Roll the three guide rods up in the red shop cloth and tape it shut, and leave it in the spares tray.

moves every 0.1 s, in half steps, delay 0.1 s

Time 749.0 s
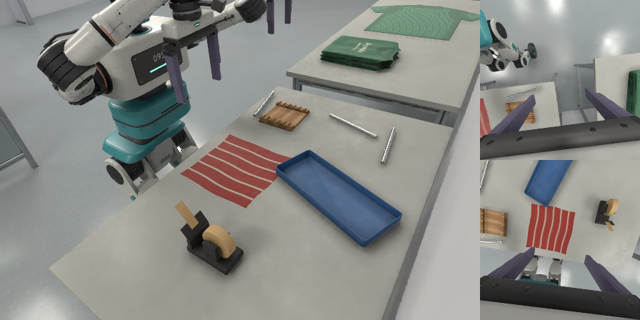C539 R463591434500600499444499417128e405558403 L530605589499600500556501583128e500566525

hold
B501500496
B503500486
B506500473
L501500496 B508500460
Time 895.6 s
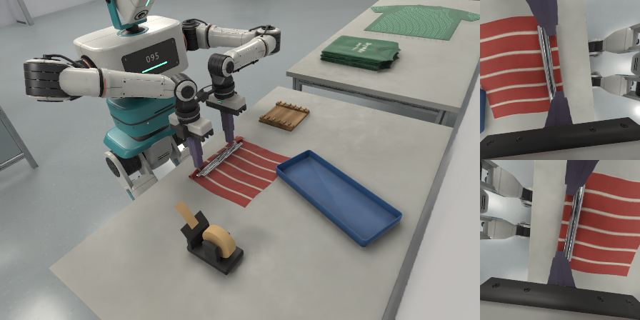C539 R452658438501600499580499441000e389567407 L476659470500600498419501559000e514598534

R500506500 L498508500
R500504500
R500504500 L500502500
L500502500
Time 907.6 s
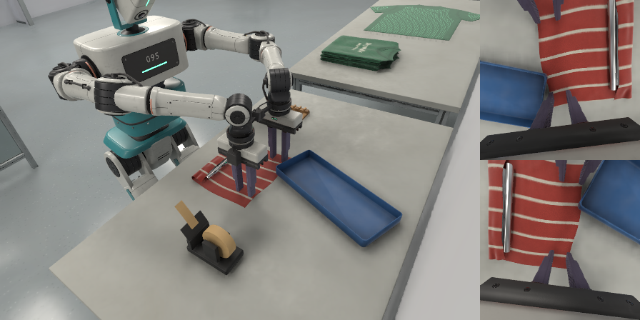C539 R488661409501600500581499441031e415585420 L516662447500600499420501560031e508599521

hold
hold
hold
hold
hold
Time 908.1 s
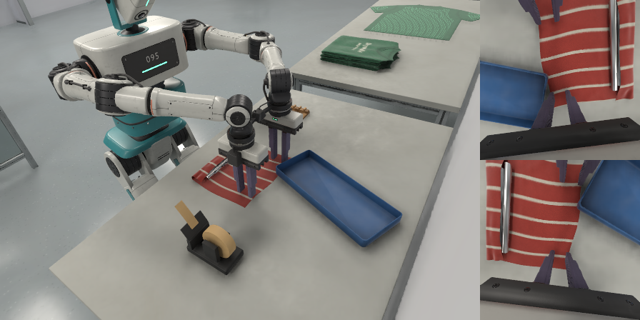C539 R489662409501600500581499441028e415585420 L516663446500600498420501560028e508599521

R500504498 L502504500
R500508500 L502508498
R500510500 L502510498
R500510500 L502508500
hold
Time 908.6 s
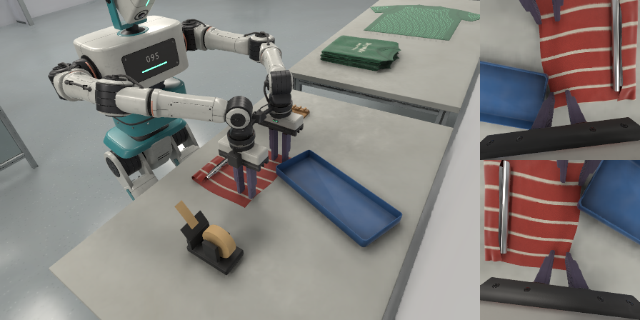C539 R489663409501600500581499441028e415586420 L516664446500600498420501560028e508599521

hold
hold
R500502500 L500502500
R500504500 L500504500
R500506500 L500506500
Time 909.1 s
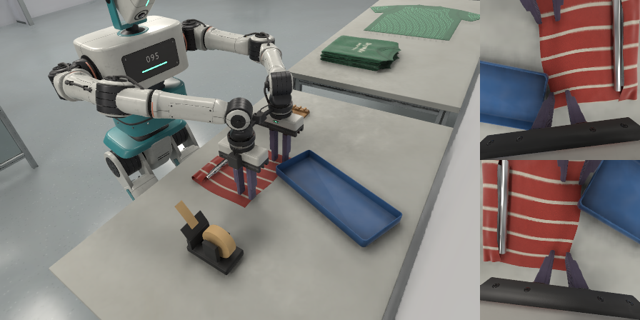C539 R489664409501600500581499441028e415586420 L516665446500600498420501560028e508600521

R500508500 L500508500
R500508500
R500510500
R500510500500500502495 L500510500502500500494
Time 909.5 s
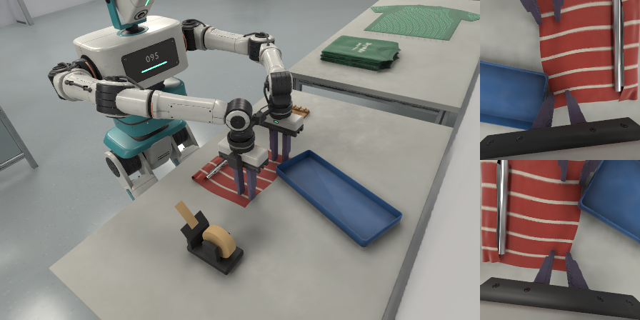C539 R489664409501600500581499441028e415587420 L516665446500600498420502560028e508600521

hold
L500508500
R500508500
hold
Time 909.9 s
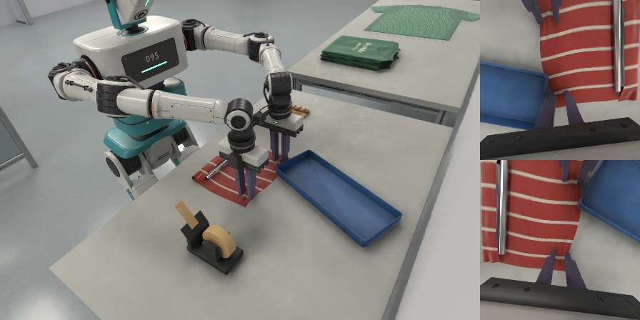C539 R489664409501600499581499441023e416587420 L516665446501600498420502560022e507600520

hold
R498508500500500500496 L500508500500500500497
R496508502 L498508502
R496508502500500502496 L498508502500500500495
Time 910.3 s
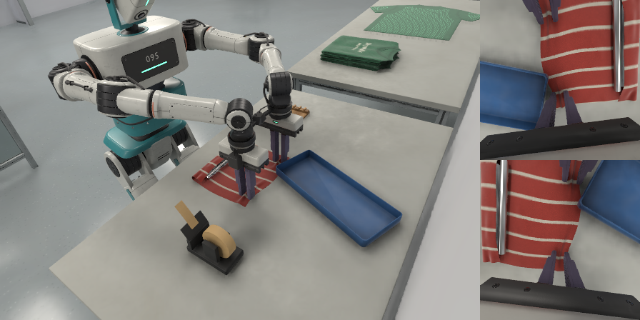C539 R489664409501600499580499441019e415587420 L516665446501600498420502560019e507600520

R496508502 L496510502
R496508502502500500495 L497508504500500502497
R494508503
R494508503500500502497 L496510502502500500497
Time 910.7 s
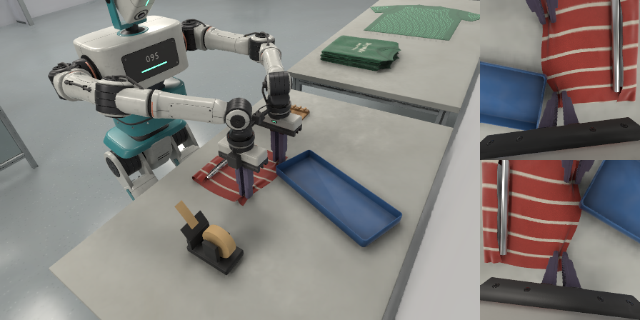C539 R488664409501600499580499441010e415586419 L515665447500600498420502560012e508600521

R494510503 L497510504
R494508503500500502497 L495508505502500500497
R494508503
R494508503 L497510504500500502500
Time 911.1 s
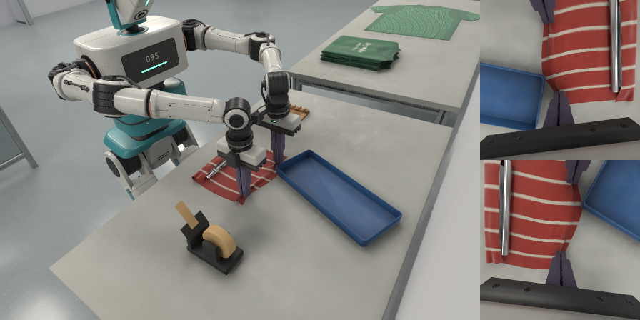C539 R488664410501600499580499441002e414586419 L515665447501600498420502560002e508600522

R494508503 L497510504
R494508503 L495508505
R494508503 L495508505
R494508503 L497510504
